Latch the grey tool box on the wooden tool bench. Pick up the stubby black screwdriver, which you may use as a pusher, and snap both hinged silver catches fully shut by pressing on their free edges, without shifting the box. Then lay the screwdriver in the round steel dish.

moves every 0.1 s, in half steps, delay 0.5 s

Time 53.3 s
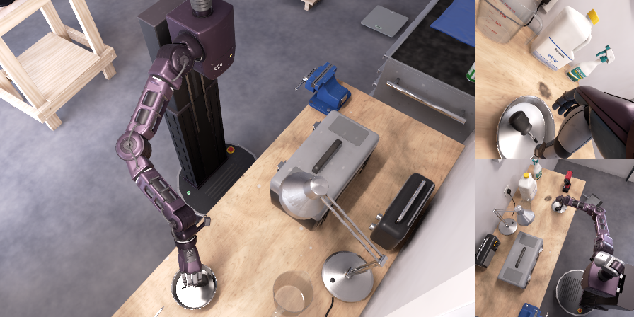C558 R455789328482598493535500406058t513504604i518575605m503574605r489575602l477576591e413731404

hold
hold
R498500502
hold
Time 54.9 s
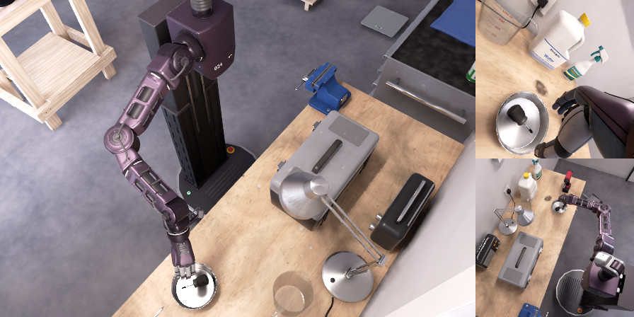C558 R452785331482598494535501406058t513504604i518575605m503574605r489575602l477576591e409726405

hold
hold
hold
hold
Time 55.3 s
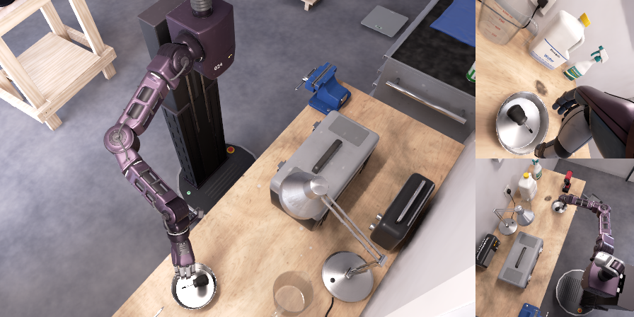C558 R452785331482598494535501406058t513504604i518575605m503574605r489575602l477576591e409726405

done
